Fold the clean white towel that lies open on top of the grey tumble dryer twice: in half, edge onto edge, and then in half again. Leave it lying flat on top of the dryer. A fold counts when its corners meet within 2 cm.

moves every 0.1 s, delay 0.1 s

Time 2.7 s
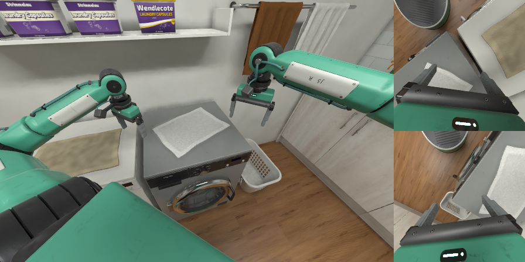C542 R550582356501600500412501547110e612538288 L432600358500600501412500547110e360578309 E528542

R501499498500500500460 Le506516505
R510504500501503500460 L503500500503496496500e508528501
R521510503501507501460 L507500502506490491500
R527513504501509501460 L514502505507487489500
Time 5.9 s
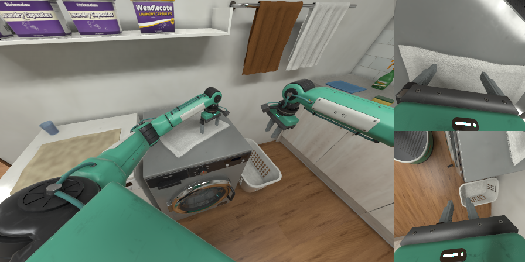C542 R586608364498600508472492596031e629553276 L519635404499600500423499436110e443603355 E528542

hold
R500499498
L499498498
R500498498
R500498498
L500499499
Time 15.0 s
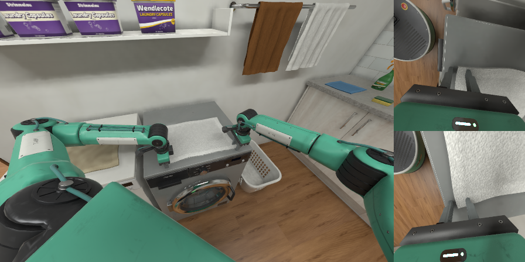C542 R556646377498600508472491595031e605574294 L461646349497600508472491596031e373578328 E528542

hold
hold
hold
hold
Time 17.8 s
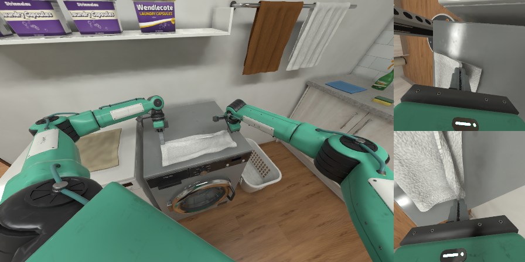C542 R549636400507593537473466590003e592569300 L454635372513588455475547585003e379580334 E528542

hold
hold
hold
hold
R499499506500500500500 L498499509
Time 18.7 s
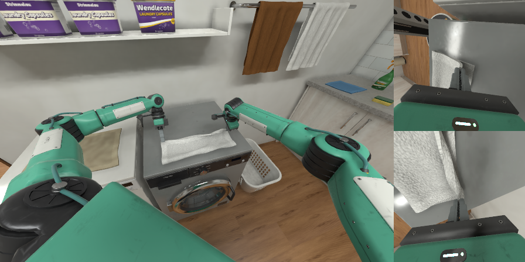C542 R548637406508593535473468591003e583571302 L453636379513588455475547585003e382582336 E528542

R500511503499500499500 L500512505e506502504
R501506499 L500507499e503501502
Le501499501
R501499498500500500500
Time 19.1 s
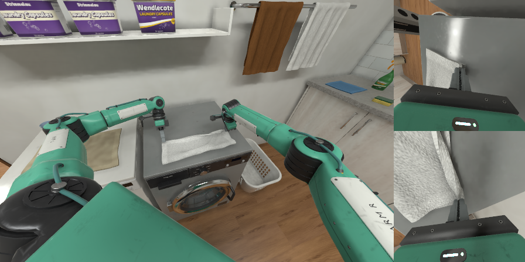C542 R548642408509594533473470592003e576574304 L453641382514588454475548584003e384583337 E528542

hold
hold
R502489494498500499500 L502489495501500501500
R503478489495500499500 L503478490503500501500
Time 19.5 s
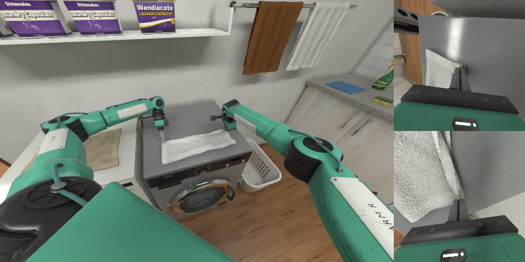C542 R548642408509594533473471592003e575574304 L452641382514588454475548584003e384583337 E528542

R505468483492500499500 L504468483504500501500
R505465477491500499500 L505465478503500501500
R507463471490499499500 L507464473503500501500
R510465466489499499500 L509465470504500501500
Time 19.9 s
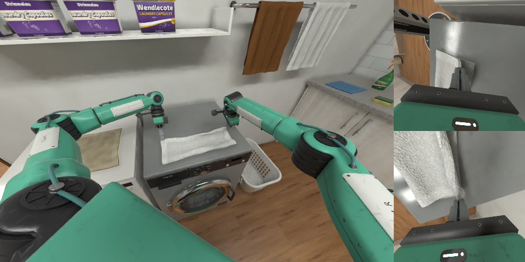C542 R550631403510597524473480594003e579567304 L454631377512590459474543586003e380579335 E528542

R511468462488500499500 L510467465504500501500
R511471458488500499500 L510471462503500501500
R512477455489500499500 L510476461503500501500
R513483454489500499500 L511481460504500501500
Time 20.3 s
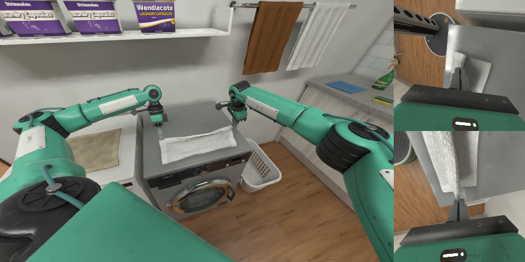C542 R553618388512599509472495596003e590559301 L458618363511593464473537589003e375573331 E528542

R513490456490500499500 L511486461504500501500
R511496460491500499500 L510491464503500501500
R509501467492500499500 L508496471502500501500
R507503475494500499500 L506498479
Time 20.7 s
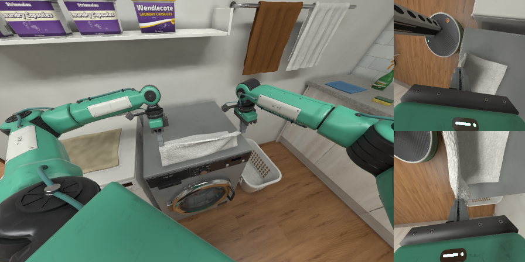C542 R558614371513599496471508596003e602555296 L462612348509595469473532591003e372571329 E528542

R502503492 L501499496
R498501508501500500500 L496500513499500499500
R493502520503500500500 L492502527498500499500
R492505526505500500500 L491506533497500499500
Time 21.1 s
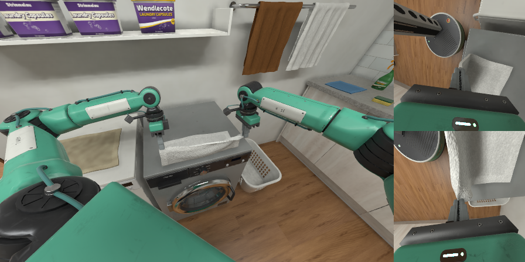C542 R559615368514599491472512595003e604555295 L462612346509595469473532591003e372571329 E528542

R492508527505500500500 L491510535497500500500
R493511527506500500500 L491513534497500500500
R492514526506500500500 L491517532497500499500
R493516525506500500500 L491520530497500499500
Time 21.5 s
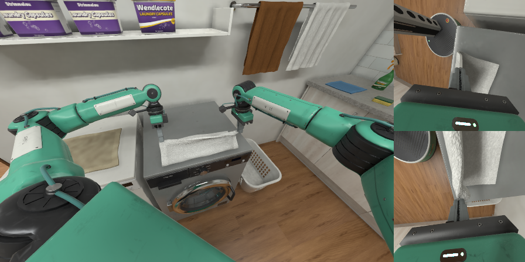C542 R556618379514599498472506596003e595558299 L459616360511593464473537589003e375573331 E528542

R493518524506500500500 L492524528497500499500
R493520523506500500500 L493526527498500499500
R494521521506500500500 L494528524498500499500e512508510
R494522518506500500500 L494529521497500500500e513510510
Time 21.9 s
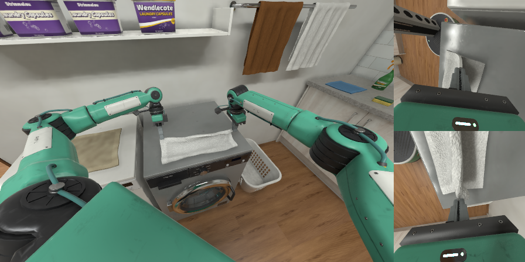C542 R553626390514599505472499596003e585563302 L455625373512591460474542587003e378578334 E528542

R496520514506500500500 L496527517497500500500
R497519511505500500500 L497524513498500499500
R498514507504500500500 L498519508499500499500
R498510504 L498514505
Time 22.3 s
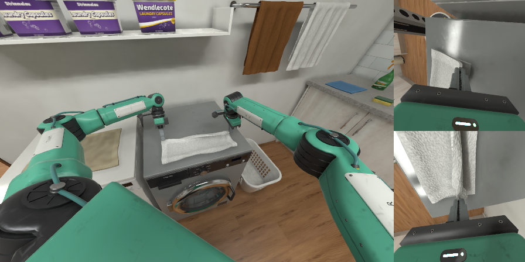C542 R551635396514598512472492596003e578568303 L453637381513589456475546585003e383582337 E528542

R499504501502500500500 L499507502499500500500
hold
hold
hold
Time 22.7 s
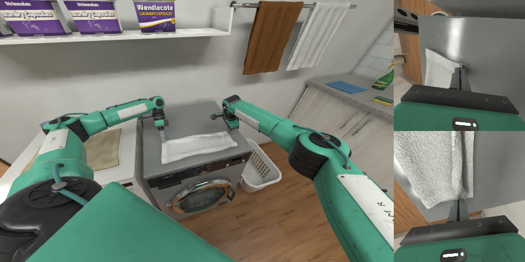C542 R550638398514598515472490595003e577570304 L452641383514588454475548584003e384583337 E528542

hold
hold
R501499498500500500540
R501499498500500500540
R500499498500500500540
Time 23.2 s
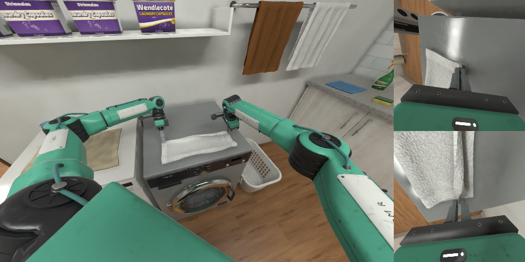C542 R551638398514598514472490595020e577570304 L452641383514588454475548584003e384583337 E528542

R500499498500500500535
hold
hold
hold
hold
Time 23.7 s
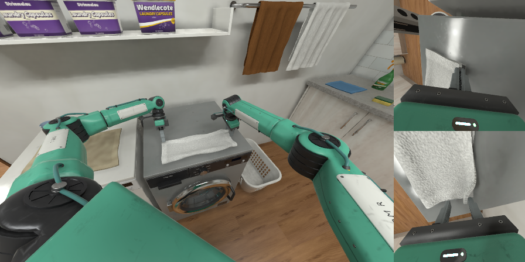C542 R550638398514598514472490595043e577570304 L452641383514588454475547584003e384583337 E528542

hold
hold
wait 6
L500499499500500500540
L500499499500500500540
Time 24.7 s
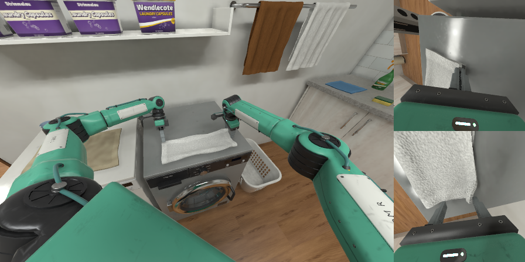C542 R550638398514598514472490595065e577570304 L452641383514588454475547584003e384583337 E528542

L501499498500500500533
L501499498
hold
hold
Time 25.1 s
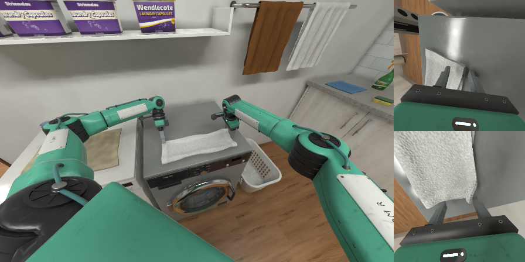C542 R550638398514598514472490595065e577570304 L452641382514588454475548584046e384583337 E528542

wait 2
R500494500501499502500 L499493503501501500500
R499487503501499505500 L497484511502502499500
R499483505501499506500 L497479514503506498500
R499485503501500505500 L498481510505513497500
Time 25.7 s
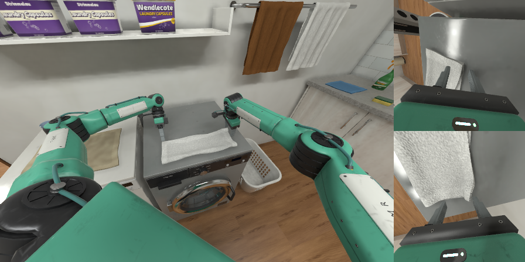C542 R550635399510598515471488595065e577570304 L451638386514589456477546586046e385583338 E528542

R499488500501500504500 L499485504507517496500
R500488497500500504500 L500486500508518496500
R501488495500499504500 L501487498508518496500
R502488494501499504500 L501489496508518496500
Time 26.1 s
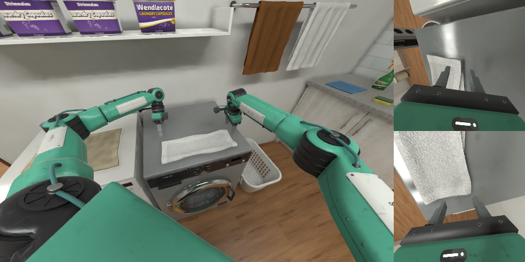C542 R550630400504599516472486595065e579568304 L451632388508592462501538592046e385581339 E528542

R502488492501499504500 L502491494507518496500
R502488490500500504500 L502491492507518496500
R502488487500500504500 L502492490508518495500
R503488484501500504500 L502494488508518495500
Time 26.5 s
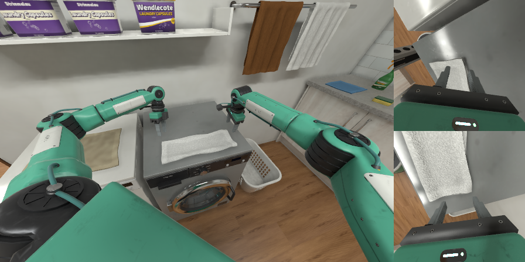C542 R550626397498599516472484595065e586566302 L452628386505595470527528592046e383579337 E528542

R503488481 L503496486507518496500
R504490479 L504497486507518496500
R504490476 L504498485507518496500
R505490473 L504499484508518495500
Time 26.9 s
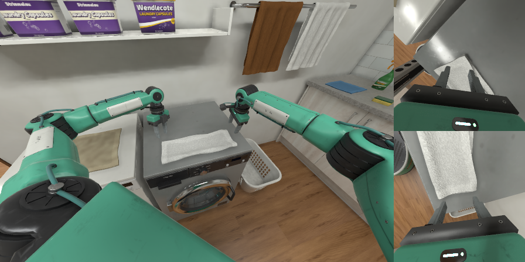C542 R551622390495598517472482594065e596564298 L453627381504598480552515584046e379577334 E528542

R506490469500499501500 L504500484508518495500
R507491466 L504501483507518496500
R507491462 L504503484507518496500
R508492459 L504504484507518496500
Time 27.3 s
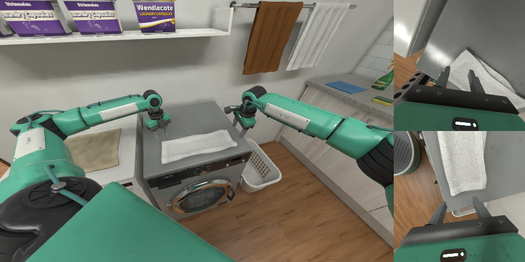C542 R554618378495598518472482594065e609561293 L454628374506599489573503569046e374575330 E528542

R509493454 L503505484507518495500
R509493449 L503505485508518495500
R510494446 L503505487508518496500
R510495444 L503505490507517496500
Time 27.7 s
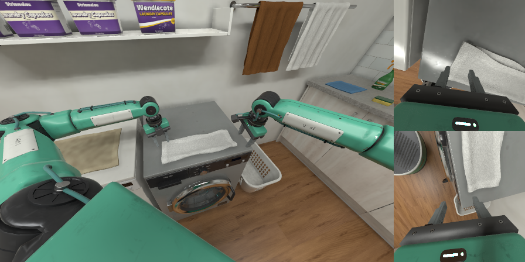C542 R557615359495598518472481594065e623559283 L456630369510599498588492547046e370572325 E528542

R510497446 L502505492506515496500
R509498452 L501504495505512497500
R508498459 L501503496503508498500
R506498467 L501502498501504499500
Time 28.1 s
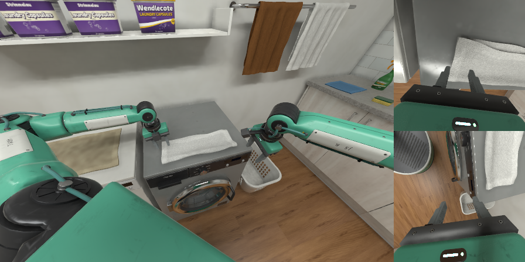C542 R561614338494598518472481594065e635558271 L456632367515599504595485528046e367570322 E528542

R504499477 L500501498
R502499489
L500499499
hold
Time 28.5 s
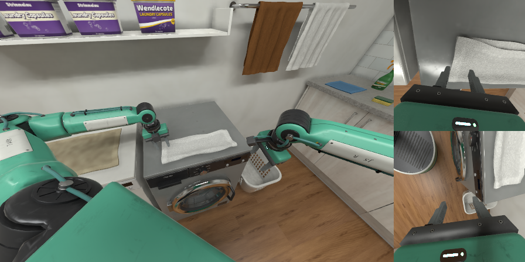C542 R562614331494598517472482594065e639558265 L456633366515599504595484526046e366569321 E528542

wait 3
L500499498
L500499498
hold
hold
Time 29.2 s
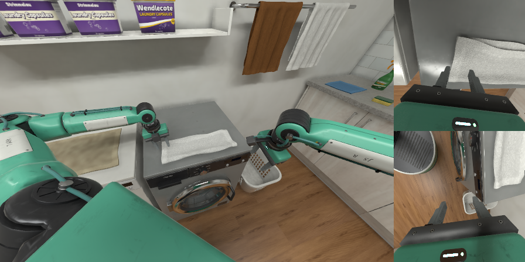C542 R562614331494598517472482594065e639558265 L456633366515599504595484526046e366569321 E528542

L501510498501500500500
L501520497
L500524497
L500521498
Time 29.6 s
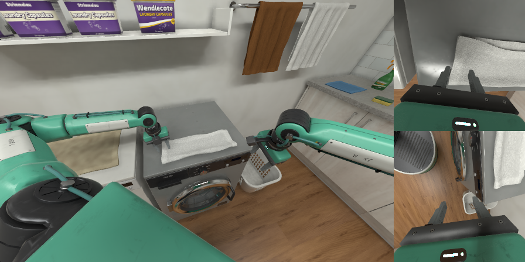C542 R562614331494598517472482594065e639558265 L457639366516599504595484526046e366570321 E528542

L500517498
L500512498
L501506499
hold
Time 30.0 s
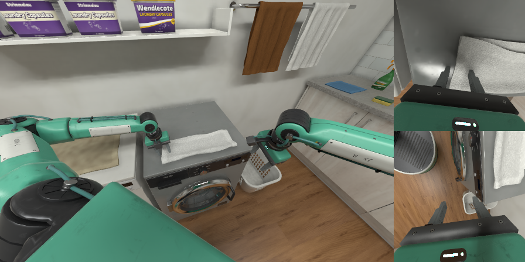C542 R562614331494598517472482594065e639558266 L456645366515599505595484526046e367572322 E528542

hold
hold
L501503499500500499460
L501503499500500499460
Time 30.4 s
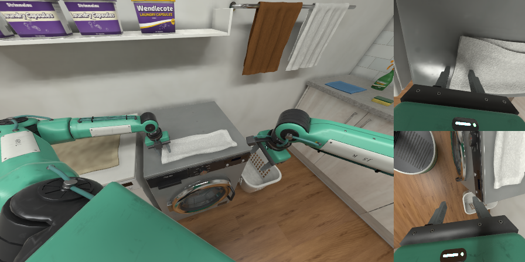C542 R562614331494598517472482594065e639558266 L456645366514599504595485526043e367572322 E528542

L501502499500500499490
L501502499500500500493
L501501499500500500490
L500502498500500500493
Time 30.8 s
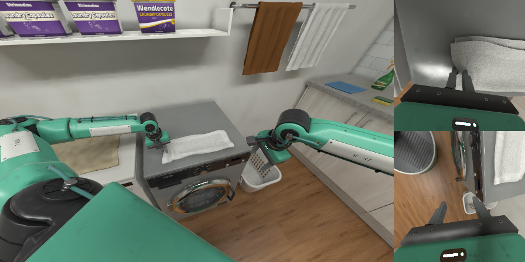C542 R562614331494598517472482594065e639558266 L457645366516599505595484526009e367572322 E528542

L500503498500500500494
hold
hold
hold
L500494499
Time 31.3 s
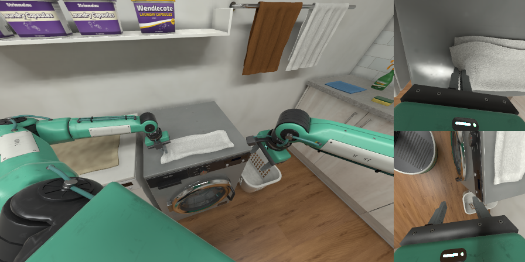C542 R562614331494598517472482594065e639558266 L457645366516599505595483526005e367572322 E528542

L501484499499500502490
L505473500499500503500e506499508
R501499498 L509466501499500504500
L513464502499500505500
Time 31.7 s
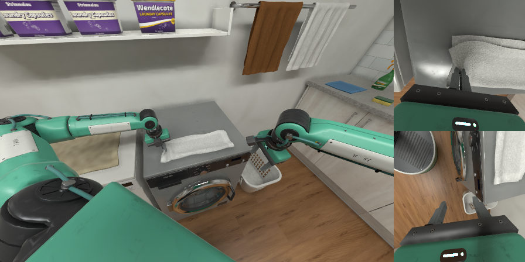C542 R562614331494598517472482594065e639558265 L457639366514599504595485526004e368571323 E528542

L514467502499500505500
L515471503499500505500
L514476503499500504500
L509485502
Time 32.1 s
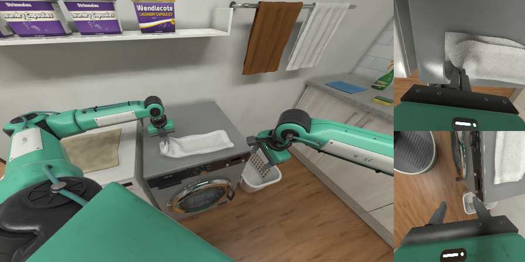C542 R562614331494598517472482594065e639558265 L463626367508600502596492526004e373574330 E528542

hold
hold
hold
hold
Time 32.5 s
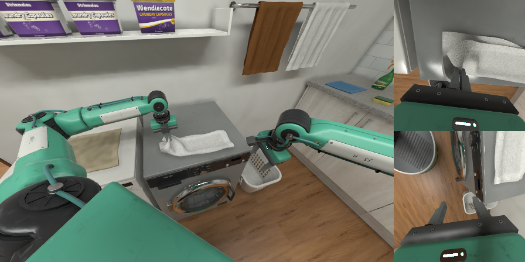C542 R562614331494598517472482594065e639558265 L465622368506600502596494526004e376575332 E528542

hold
L501500499
hold
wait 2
L491507497
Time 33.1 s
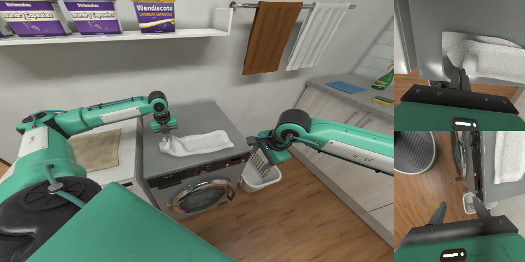C542 R562614331494598517472482594065e639558265 L465623368506600502596494526004e376575332 E528542

L482516495501500498500
L476523494501500497500
L476526494501500496500
L480526494501500496500
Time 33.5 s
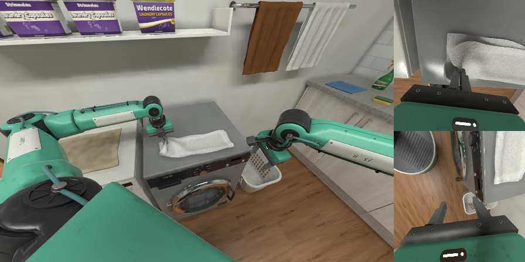C542 R562614331494598517472482594065e639558265 L459629367508600503596491526004e370572326 E528542

L484524496501500496500
L489520497501500497500
L494515498501500498500
L497508498
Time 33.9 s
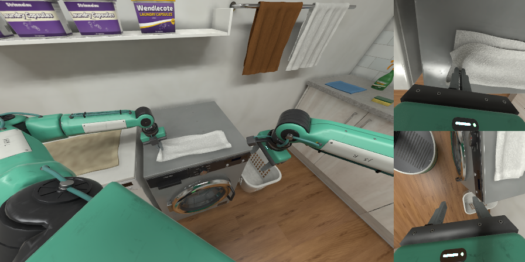C542 R562614331494598517472482594065e639558265 L452639366514599504595486526004e365568319 E528542

hold
hold
hold
hold
L501499499500500500540
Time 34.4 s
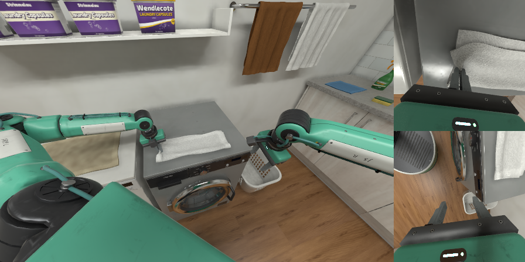C542 R562614331494598517472482594065e639558265 L451642365514599504595485526004e364567318 E528542

L501499499500500500540
L500499499500500500540
hold
hold
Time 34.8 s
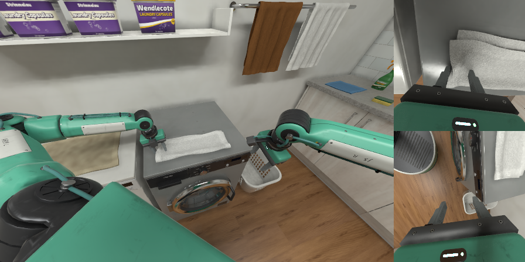C542 R562614331494598517472482594065e639558265 L451642365514599504595485526046e364568319 E528542

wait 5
L500498499
hold
hold
hold
L497488498500500502500
L495477499499499505500
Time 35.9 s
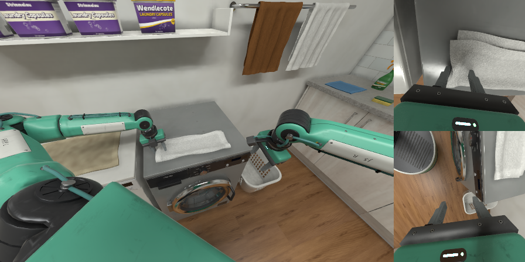C542 R562614331494598517472482594065e639558265 L451641366514599504595485526046e364567318 E528542

L500472502498499506500
L506476504498499505500
L506485504499499503500
hold
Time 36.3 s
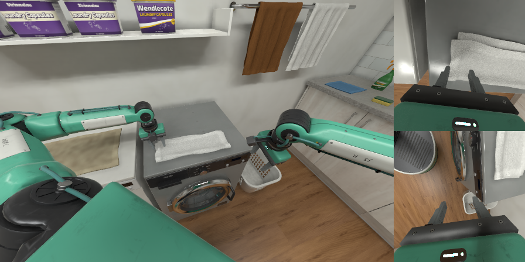C542 R562614331494598517472482594065e640558265 L451632367508600502596492527046e366568321 E528542

hold
hold
L500499498
L499500500500500500478
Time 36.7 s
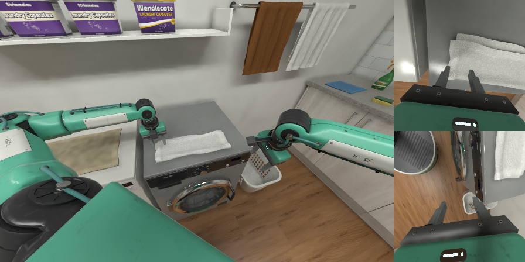C542 R562614331494598517472482594065e640558265 L451631367507600502596493528046e366569322 E528542

L493506507
L485513514
L480518519501500499500
L479520520
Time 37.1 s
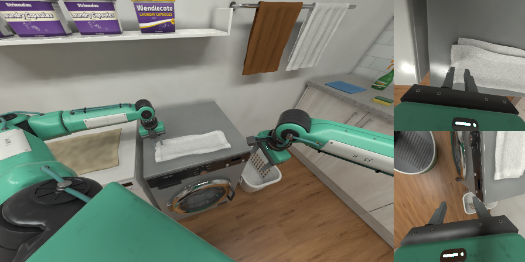C542 R562614331494598517472482594065e639558265 L448634370507600502596493528024e366569321 E528542

L483521517
L487519512
L492516506
L496512503
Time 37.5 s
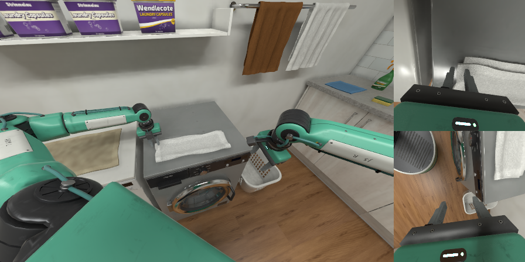C542 R562614331494598517472482594065e640558265 L441642378508600502596492528024e365569320 E528542

L499507500
L500504499500500500500
L500504499
hold
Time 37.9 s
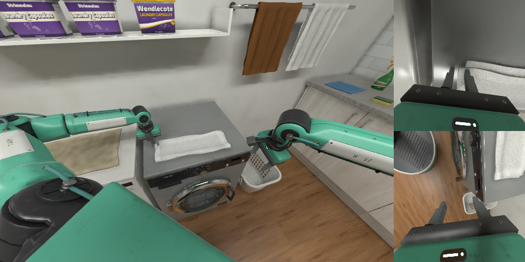C542 R562614331494598517472482594065e639558266 L440645379508600503596491528024e365569320 E528542

L500503499500499500476
hold
L500503499500500501500
L499504498
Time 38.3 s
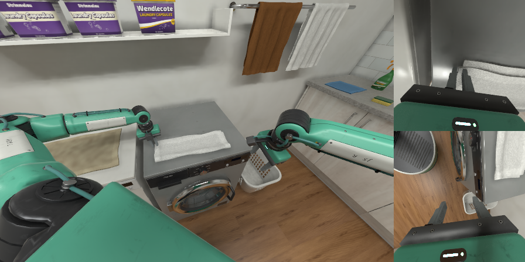C542 R562614331494598517472482594065e639558266 L440645379510599503595490528007e365569320 E528542

hold
hold
L499494499
L500484501
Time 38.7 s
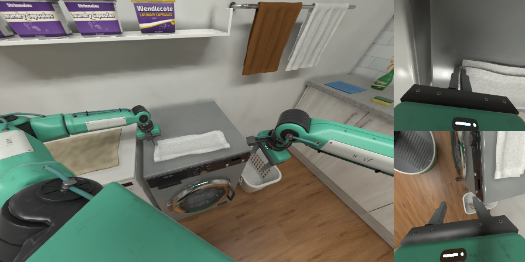C542 R562614331494598517472482594065e639558266 L440645379509600503596490528005e365569320 E528542

L502476507
L505474511
L506487513
L505506512
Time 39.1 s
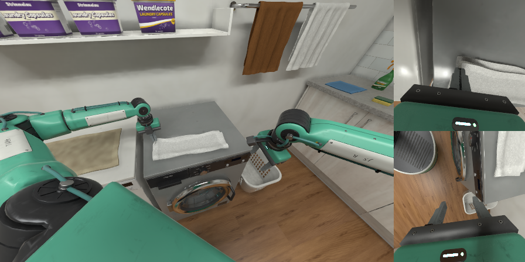C542 R562614331494598517472482594065e640558265 L441636382508600503596491528002e366569321 E528542

L503515508
L501514503
L500507499
hold
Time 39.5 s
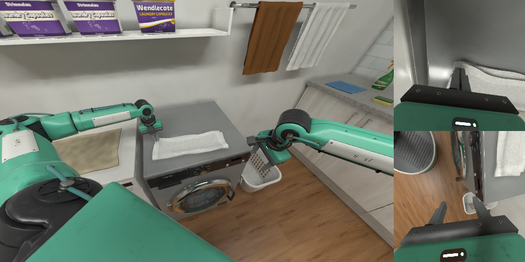C542 R562614331494598517472482594065e640558265 L442641385508600502596491528002e368572323 E528542

hold
hold
L500499499500500500524
hold
hold
